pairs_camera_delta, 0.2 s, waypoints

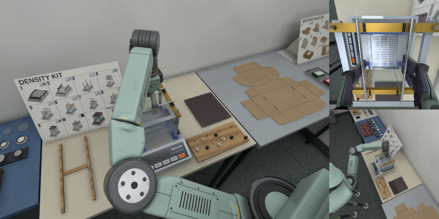R -56 -27 664, -2 65 76, -39 -70 59, 83. Base. Camera 1542, 1 -65 -76

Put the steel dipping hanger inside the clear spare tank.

position x=+0 y=+1 z=+2 rotation rx=+0.1 ry=+0.0 rz=+0.0 grip=-9 | base forward=+0 left=+0 turn_left=+0.0
